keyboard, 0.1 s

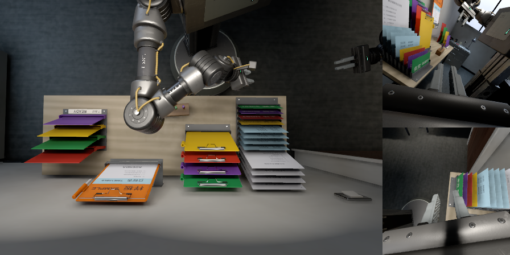R 212 944 228, 65 76 5, 27 -16 -95, 28. L 625 1060 307, -97 7 -25, -26 -27 93, 14. Base. Camera 2106, -1 100 4, 100 1 0

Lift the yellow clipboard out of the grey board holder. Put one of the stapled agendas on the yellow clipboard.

B -19 0 -1.5
